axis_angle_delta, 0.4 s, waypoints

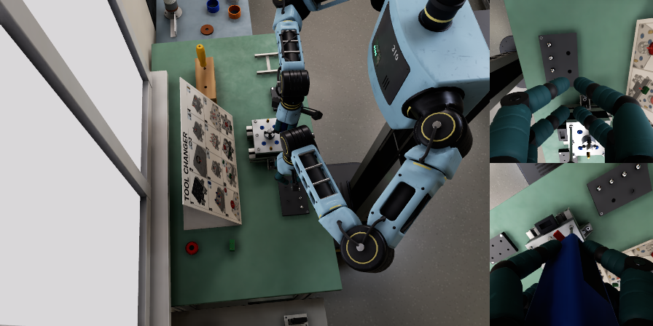R 331 -3 1062, 1 0 -100, 44 90 0, 19, tips 20 -17 129, 19 18 130, -19 17 130, -19 -17 130. L 340 147 1034, 0 0 -100, 100 -7 0, 3, tips 19 10 131, 19 -10 131, -19 -9 131, -19 10 131. Base. Camera 482 577 2106, -1 -41 -91, -100 8 -2

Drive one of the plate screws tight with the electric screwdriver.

right position: 0.0 0.0 -0.4; rotation: -0.99 -0.11 -0.04 0.9; gripper: 0.5; thumb: -0.2 2.5 -1.4; index: 0.0 -3.9 -2.5; middle: 0.0 -3.8 -2.5; ring: 0.2 3.9 -2.6
left position: 0.1 -0.1 0.0; rotation: 0.25 0.22 0.94 0.2; gripper: 0.3; thumb: 0.0 0.0 0.0; index: 0.0 0.0 0.0; middle: 0.0 0.0 0.0; ring: 0.0 0.0 0.0
base: 0.0 0.0 0.0
